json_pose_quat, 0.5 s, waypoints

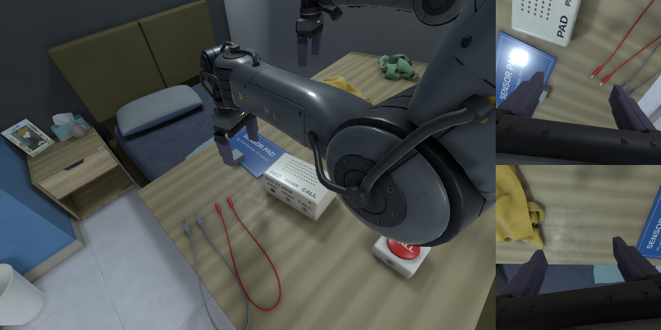R 495 -415 241, 0 0 -100, 0 100 0, 94. L 461 49 192, 0 0 -100, 0 100 0, 94. Base. Camera 147 359 559, 50 -51 -70, -80 -58 -15
{"right": {"position": [0.495, -0.415, 0.241], "rotation": [0.000, 0.000, -1.000, -0.001], "gripper": 0.094}, "left": {"position": [0.461, 0.049, 0.192], "rotation": [0.000, 0.000, -1.000, 0.000], "gripper": 0.094}, "base": [0.000, 0.000, 0.000]}

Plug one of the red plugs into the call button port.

{"right": {"position": [0.491, -0.411, 0.188], "rotation": [0.000, 0.007, -1.000, -0.001]}, "left": {"position": [0.461, 0.049, 0.140], "rotation": [0.000, -0.002, -1.000, 0.000]}}
